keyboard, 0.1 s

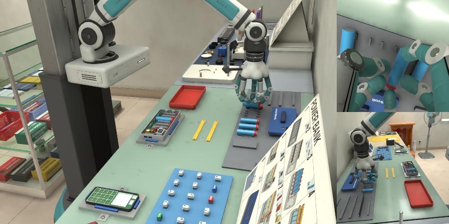R 271 520 1131, -3 100 -4, 82 5 56, 32, tips 0 -19 143, 32 -15 147, 10 14 142, -24 26 147, -16 -5 142. Base. Camera 1343, -3 44 90, 100 7 0

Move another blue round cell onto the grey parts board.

> d1 f4 k1 x15
